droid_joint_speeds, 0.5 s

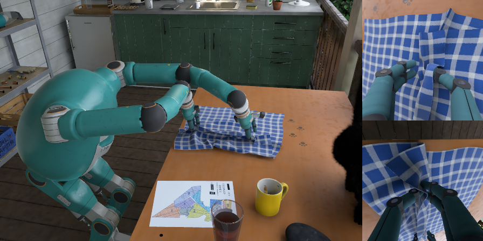R joints 129 28 -84 92 87 -65 4, 483 169 42, 16 31 -94, -3 95 31, 0, tips 0 -4 145, 12 3 147, -12 4 147. L joints 122 36 -85 52 -110 87 -47, 734 170 34, 29 37 -88, 5 -93 -37, 25, tips 0 22 146, 12 -21 147, -12 -21 147. Torso joints 309. Camera 736 -1013 783, -22 83 -50, 97 24 -4

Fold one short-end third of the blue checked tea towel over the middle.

[0.00, 0.00, 0.00, 0.00, 0.00, 0.00, 0.00, 1.00, 0.000, 0.000, 0.000, 0.000, 0.000, 0.000, 0.000, 0.000, 0.000, 0.00, -0.14, -0.01, -0.37, -0.05, -0.17, -0.18, 0.74, 0.000, 0.007, 0.000, 0.000, -0.005, 0.000, 0.000, -0.006, 0.000, 0.000]
